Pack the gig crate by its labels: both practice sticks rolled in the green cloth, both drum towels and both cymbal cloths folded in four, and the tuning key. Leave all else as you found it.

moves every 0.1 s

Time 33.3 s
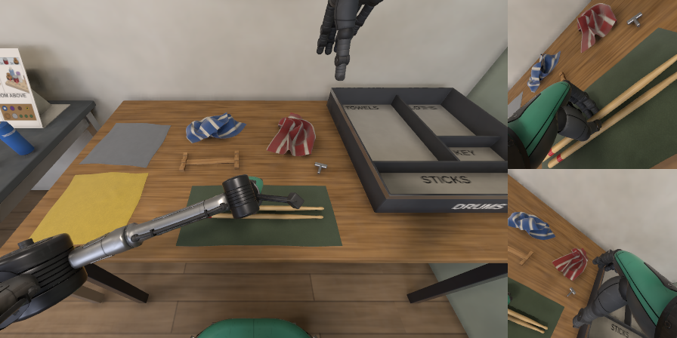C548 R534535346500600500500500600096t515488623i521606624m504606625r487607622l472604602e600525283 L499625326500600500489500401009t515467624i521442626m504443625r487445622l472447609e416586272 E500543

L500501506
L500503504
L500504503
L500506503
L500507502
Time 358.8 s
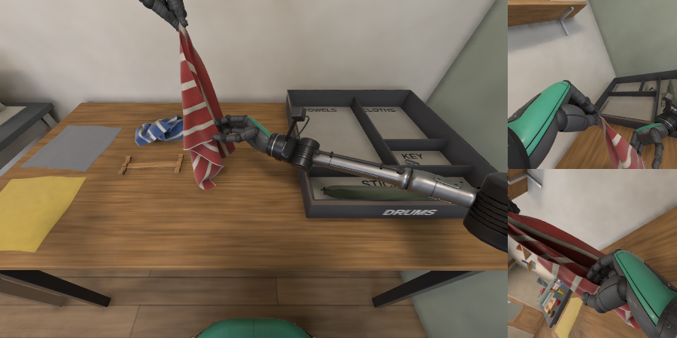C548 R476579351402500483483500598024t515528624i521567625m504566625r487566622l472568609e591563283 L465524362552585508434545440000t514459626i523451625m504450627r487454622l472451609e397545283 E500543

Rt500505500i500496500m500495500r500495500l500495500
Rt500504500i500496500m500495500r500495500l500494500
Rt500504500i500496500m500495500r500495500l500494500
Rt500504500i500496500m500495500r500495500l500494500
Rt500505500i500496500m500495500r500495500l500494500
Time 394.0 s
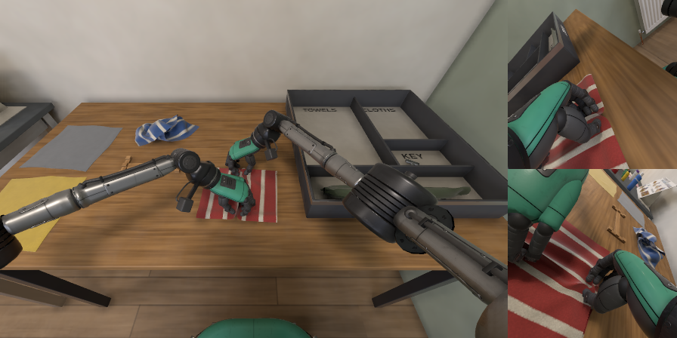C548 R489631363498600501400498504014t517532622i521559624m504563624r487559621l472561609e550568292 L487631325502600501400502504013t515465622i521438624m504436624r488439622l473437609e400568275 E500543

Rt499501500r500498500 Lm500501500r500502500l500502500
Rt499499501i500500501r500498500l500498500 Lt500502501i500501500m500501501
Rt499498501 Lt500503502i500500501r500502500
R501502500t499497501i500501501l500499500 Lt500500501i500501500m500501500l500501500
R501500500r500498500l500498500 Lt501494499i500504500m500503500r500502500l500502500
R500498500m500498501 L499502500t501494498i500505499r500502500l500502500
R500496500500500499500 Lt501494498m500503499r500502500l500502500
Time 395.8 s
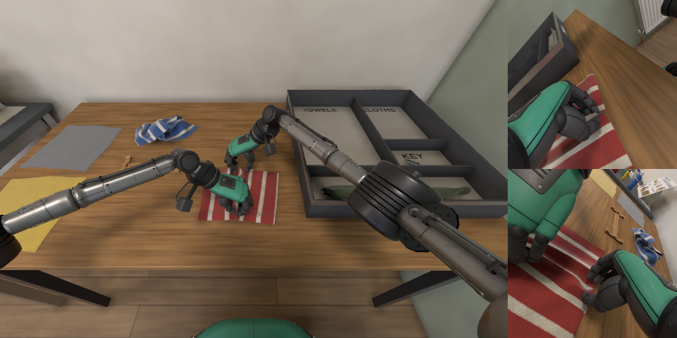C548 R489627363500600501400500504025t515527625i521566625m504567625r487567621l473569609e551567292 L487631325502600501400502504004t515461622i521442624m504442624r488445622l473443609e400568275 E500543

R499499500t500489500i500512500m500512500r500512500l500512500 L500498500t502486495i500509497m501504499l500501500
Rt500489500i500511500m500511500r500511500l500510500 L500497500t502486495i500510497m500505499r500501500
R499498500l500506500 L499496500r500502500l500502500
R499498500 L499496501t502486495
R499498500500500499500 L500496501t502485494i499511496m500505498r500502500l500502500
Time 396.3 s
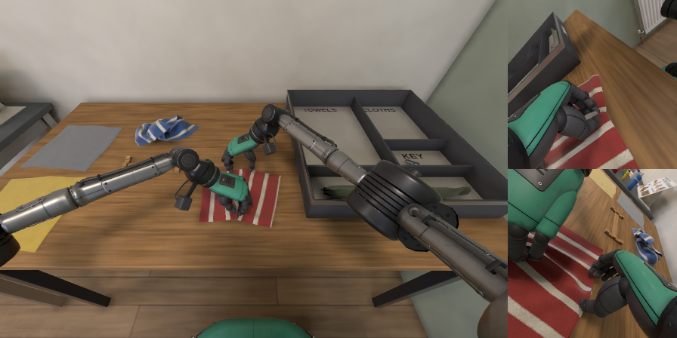C548 R488626363500600501400500504049t515515625i521579625m504579625r487580621l472581609e551567292 L486629325501600501400501504001t516459622i522443625m504444625r488447622l473445609e399568275 E500543

L500497500l500502500
Lm501505498
hold
Lr500501499
Lm500505498
R500500498 Li498512496
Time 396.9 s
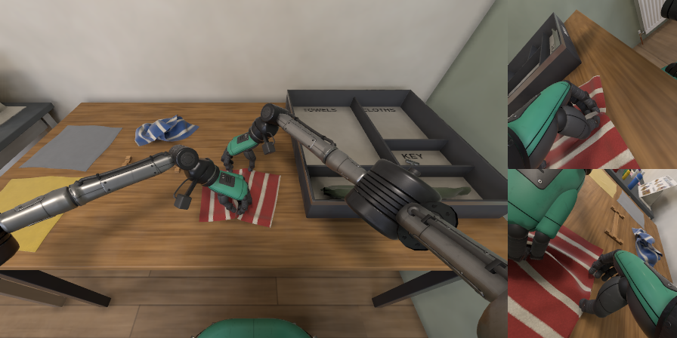C548 R488626363501600500400501504049t515515625i521579625m504579625r487580621l472582609e551566293 L486629325501600501400501504001t516459622i522443625m504444625r488449621l473447609e399567275 E500543

R502502496
R504504494 Lt502484494i499512496
R505505494 Lm500505498l500501500
R503504496500500501500 Lr500501500
R502505498 Li499513495
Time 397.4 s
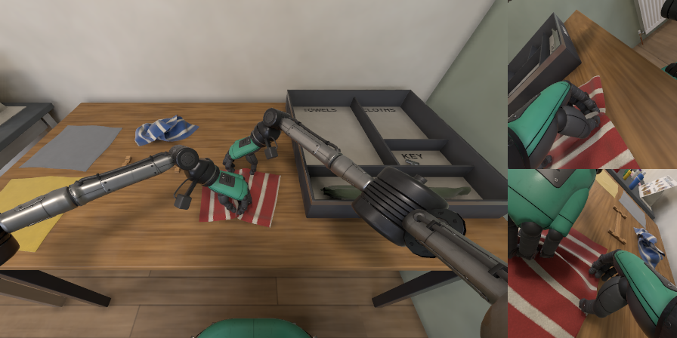C548 R489628361500600501400500504049t515515625i521579625m504579625r487580621l472582609e554569291 L486629325501600501400501504000t516459623i521443626m503445625r488449621l473448609e399567275 E500543

R501505499 Lt502483493m501506498l500501500
R500505499 Lr500501500
R500504499
R500503500
R500503500
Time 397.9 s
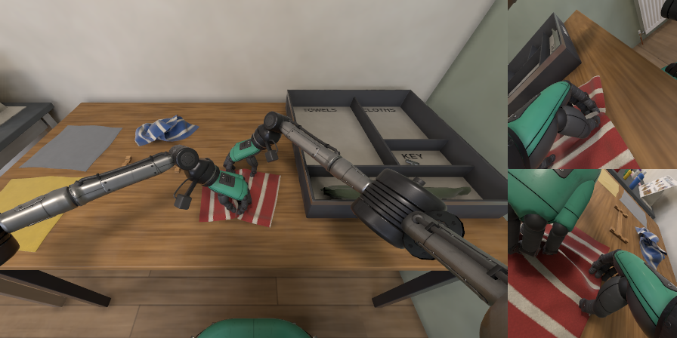C548 R490630361500600500400500504049t515515625i521579625m504579625r487580621l472582609e554570291 L486629325501600501400501504000t516459623i521443626m504445625r488450621l473448609e399567275 E500543

R500504500
R501505500m500501500
hold
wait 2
Rt500505500i500496501m500497501r500496500l500497500
Rt500511500i500490501m500491501r500490500l500491500
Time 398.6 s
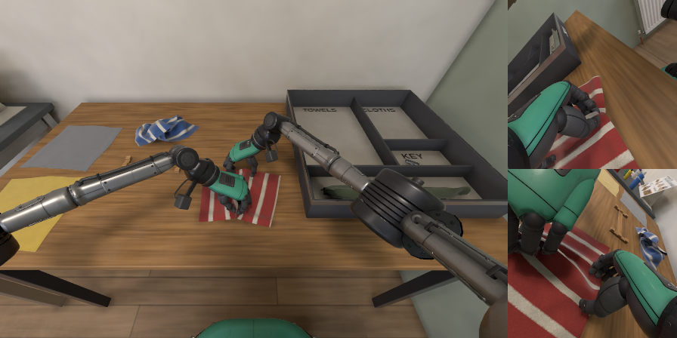C548 R489630361500600501400500504047t515516625i521577626m504577625r487577622l472579609e553570291 L486629325501600501400501504000t516459623i521443626m504445625r488450621l473448609e399568276 E500543

Rt500512500i500488500m500489501r500488500l500489500
R501505500t500511500i500493499m500493500r500495500l500490500
Rt500505500i500494500m500494500r500495500l500495500
Rt500501500i500498500m500499500r500496500l500497500
Rt501506498i500496499m500498499r500493500l500495500
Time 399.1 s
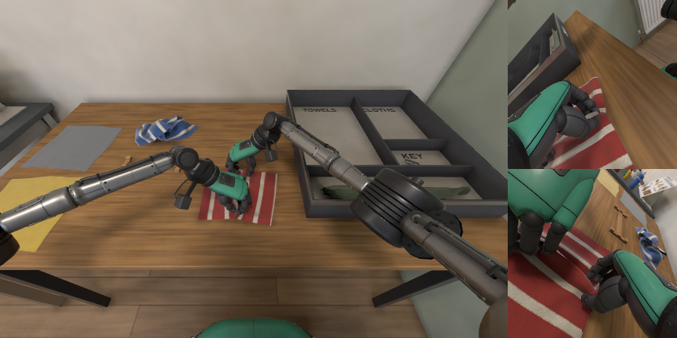C548 R489630361500600501400500504028t515524625i521567626m504567625r487566622l472568610e553570291 L486629325501600501400501504000t516459623i521443626m504445625r488450621l473448609e399568276 E500543

Rt501512497i500493498m500497499r500494500l500494500
Rt501513497m500496499
hold
hold
Rt500502500r500499500l500499500
Rt500499501m500500501
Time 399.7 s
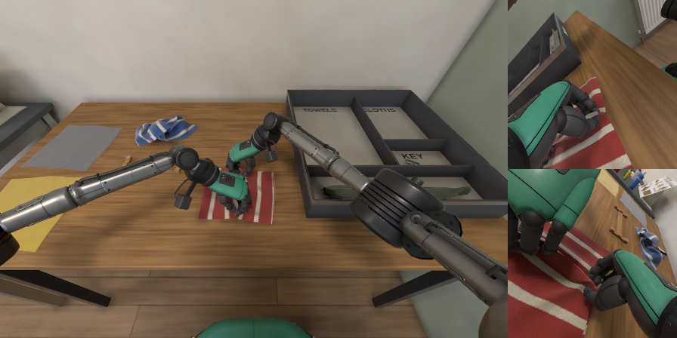C548 R489631361500600501400500504012t516535623i521561624m504563624r487560622l472561609e553570291 L486629325501600501400501504000t516459623i521443626m504445625r488450621l473448609e399568275 E500543

Rt500502500i500497500m500499501r500498500l500499500
R502503499t500503499i500496499m500498500
R502503499t500504499m500498500l500498500
Rt500504499i500496499m500498500r500499500
R501502499
Rt500503499r500499500
Rt500503499m500499500r500499500l500499500
Ri499497499r500499500
R501501500i499497500
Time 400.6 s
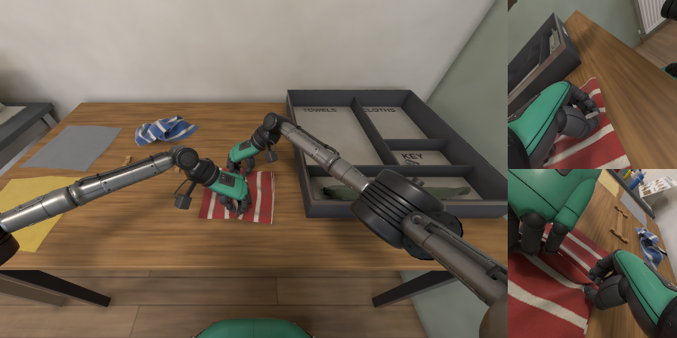C548 R489631361500600501400500504005t516539622i521558624m504560624r487557622l472558609e554570291 L486629325501600501400501504000t516459623i521443626m504445625r488450621l473448609e399567275 E500543

hold
Rt500503500r500499500
Ri500497499m500499500l501499500
Rm500498500r500499500
Rt500504499i500496499r500498500l500498500
Rm500498500
Rt500505498i500495499m500498500
R501501500t501512495i500492497m500496499
R501500500t501515494i500490496m500495498r500499500l500499500 L501499500
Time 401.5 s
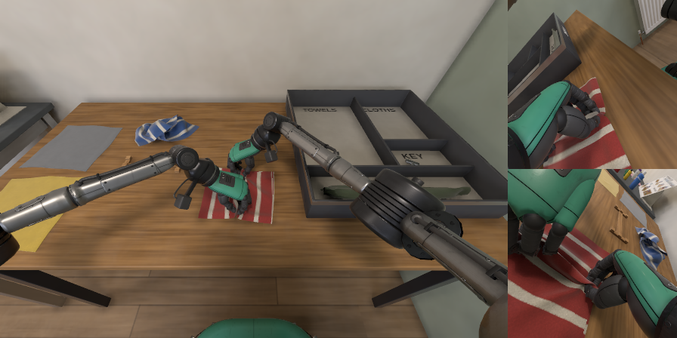C548 R489631361500600501400500504001t516541622i521556624m504557624r487554622l472556609e553570291 L486629325501600501400501504000t516459623i521443626m504445625r488450621l473448609e399567275 E500543

R501498500
R501497500i499491497 L501498500
R500496500m501497499r500499500
R500496501m501496499l500499500 L500498499
R500496501t501514494i499490496
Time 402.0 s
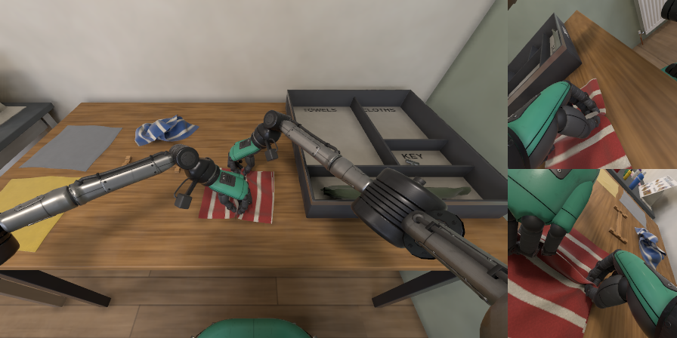C548 R490629361500600500400500504000t516541622i521556625m504556624r487553622l472555609e554570291 L487628325501600501400501504000t516459623i521443626m504445625r488450621l473448609e399567275 E500543

R500496500t501515494r500499500 L500498500
R499496500e502496502
R500496500
R500497500 L500499499
R499497499 L500499499
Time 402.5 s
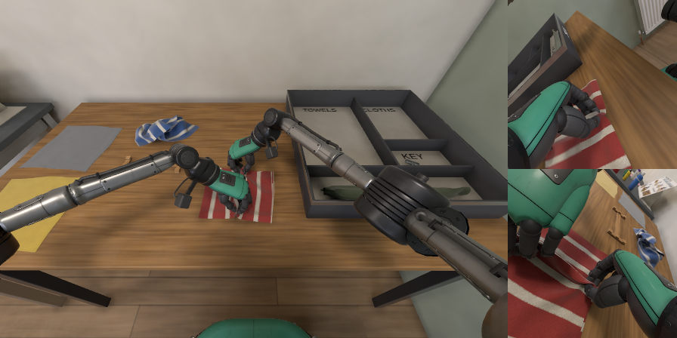C548 R489628361500600501400500504000t516541622i520556625m504556624r487552622l472554609e555569292 L487628325501600501400501504000t516459623i521443626m504445625r488450621l473448609e399567275 E500543

hold
hold
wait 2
R500495500 L500495500
R499489500 L500489500
R499486501 L500486500
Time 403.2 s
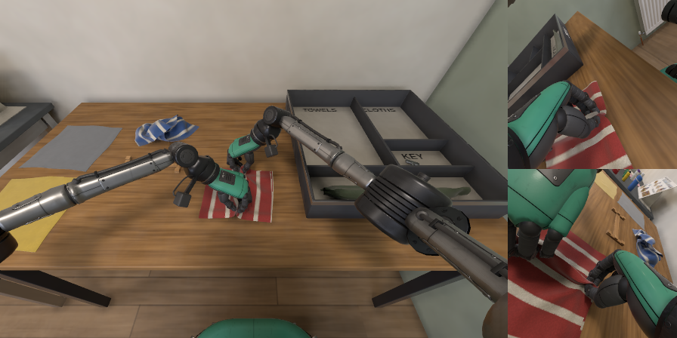C548 R489625361500600501400500504000t516541622i520556625m504556624r487552622l472554609e555568292 L487626325501600501400501504000t516459623i521443626m504445625r488450621l473448609e399567275 E500543

R500486501 L500486500500499501500
R501486501500499500500 L501485500
R501485501 L501484501
R500485501 L501484500e498491503
R500484501 L500484500
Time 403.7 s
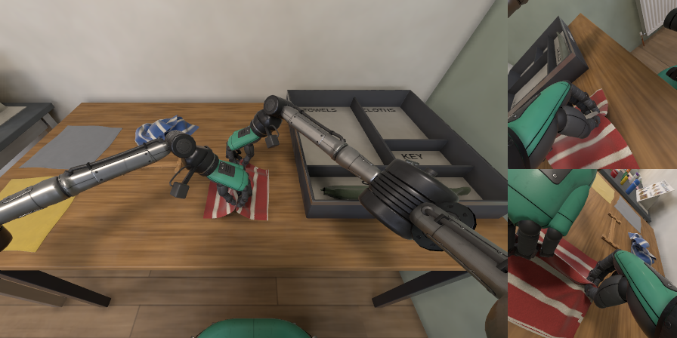C548 R489618361500600501400500503000t516541622i520556625m504556624r487552622l472554609e557566293 L487618325500600501400500503000t516459623i521443626m504445625r488450621l473448609e398564276 E500543

R500483501 L501483501
R500483502500499500500 L501484501500499501500
R500482502 L502483500
R499481501 L502483500
R500481501 L502481500
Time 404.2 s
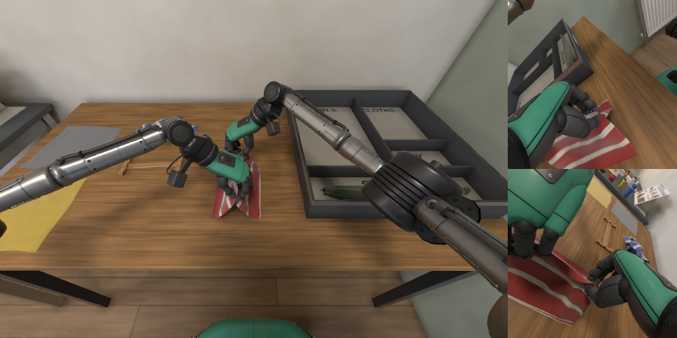C548 R489610362500600501400500502000t516541622i520556625m504556624r487552622l472554609e557563294 L487610326500600501400500502000t516459623i521443626m504446625r488450622l473448609e397561278 E500543

R500481501 L502480500
R501481501 L501479501
R502479501 L501479501
R502478501499499500500 L501478501500499500500
R501478501 L502478501
